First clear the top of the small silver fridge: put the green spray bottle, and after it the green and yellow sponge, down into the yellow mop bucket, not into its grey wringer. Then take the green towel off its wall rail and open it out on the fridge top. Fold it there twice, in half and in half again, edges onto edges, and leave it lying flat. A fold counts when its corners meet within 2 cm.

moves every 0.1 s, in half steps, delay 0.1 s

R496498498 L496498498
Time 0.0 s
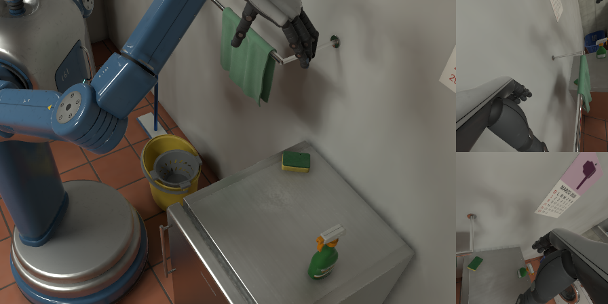C548 R531672484500600500597500477136t521485675i530648677m506649678r482650673l460647646e436674423 L502674634500600499403500522136t521515675i530352677m506351678r482350673l460353646e396661707

hold
Ri501500500m501500500r500485502l500497502
Ri503500500m502500500r501441491l502469509
Ri503500500m503500500r502417458l509424494
Rr503431425l510415454
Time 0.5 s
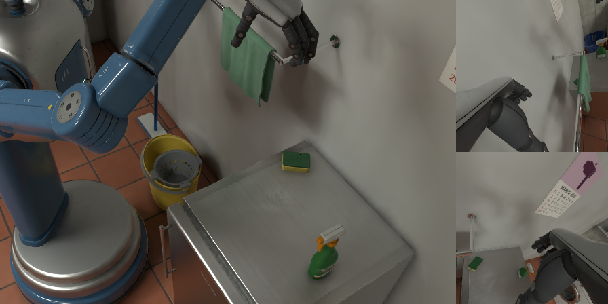C548 R531672484500600500597500477136t521485675i532648677m507649678r483606670l462625654e436673423 L502674634500600499403500522136t521515675i530352677m506351678r482350673l460353646e396661707

Rr502470436l506447436
Rl501487452
Rr501500492l500501482
Rr501500497l501499495
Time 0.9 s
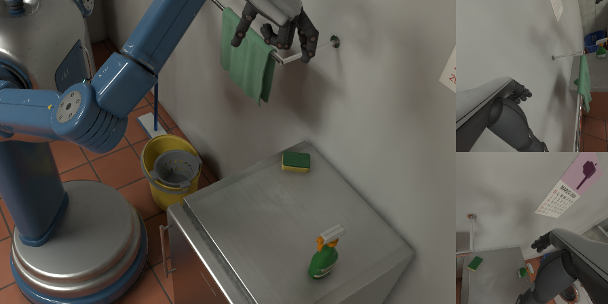C548 R531672484500600500597500477136t521484675i533648677m509649678r485557597l469554593e436673423 L502674634500600499403500522136t521515675i530352677m506351678r482350673l460353646e396661707

Rl501500497
Li501500500m501500500r500515502l500503502
Rl501501498 Li503500500m502500500r501559491l502531509
Rl501501498 Li503500500m503500500r502583458l509576494
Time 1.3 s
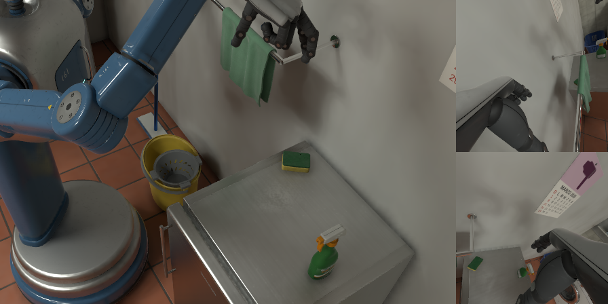C548 R531672484500600500597500477136t521484675i533648677m509649678r486557594l470554587e436673423 L502674634500600499403500522136t521515675i530352677m506351678r482354673l460354646e396661707

Lr503569425l510585454
Rl500501499 Lr502530436l506553436
Ll501513452
Li501500500r501500492l500499482
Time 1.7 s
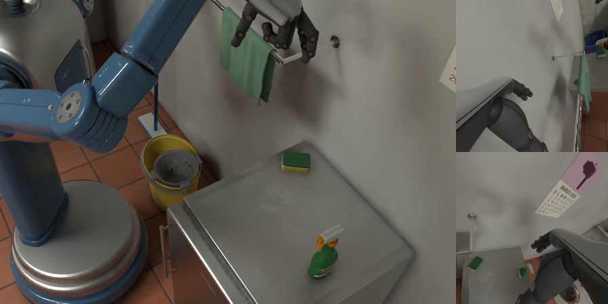C548 R531672484500600500597500477136t521484675i533648677m509649678r486557594l470555585e436673423 L502674634500600499403500522136t521516675i533352677m509351678r485443603l470447607e396661707

Ri501498501 Li501502501r501500497l501498492
R489504508504500502500t500504501i501493501m500496500e501498502 L486488491502504496500t500496501i500507501m500504500
R480512524511502505500t500507502i500490501m500493500e494494499 L470476479504508492500t500493502i500510501m500507500
R467522546520504508500t500509501i500490500m500490500e498500497 L453458465509514486500t500491501i500510500m500510500
